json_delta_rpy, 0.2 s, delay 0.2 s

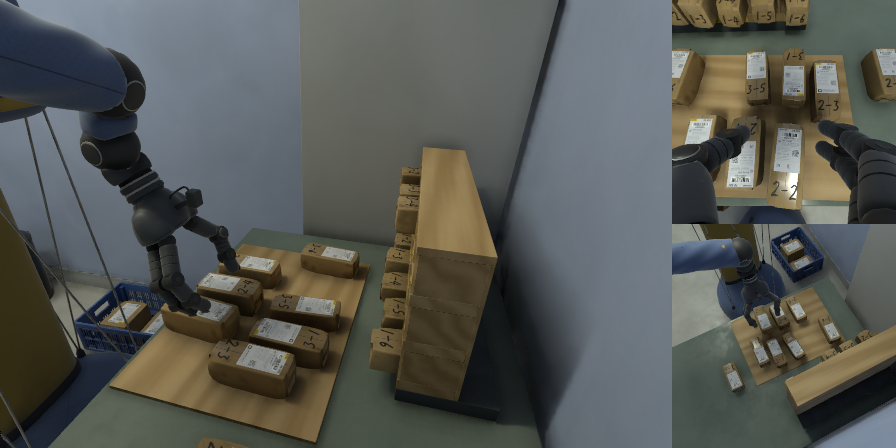R 681 -134 119, 50 -1 -87, -10 -99 -5, 87, tips 0 -55 176, 15 54 178, -15 54 178. Base. Camera 972 -593 503, -15 87 -47, 98 18 2

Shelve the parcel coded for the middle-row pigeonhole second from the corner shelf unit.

{"arm": {"position": {"x": -18.8, "y": 1.5, "z": -5.3}, "rotation": {"roll": -0.2, "pitch": -1.9, "yaw": -0.2}, "grip": 0.62, "index": {"index_x": 0.0, "index_y": 0.9, "index_z": 0.0}}, "base": {"forward": 0.0, "left": -0.1, "turn_left": 0.0}}
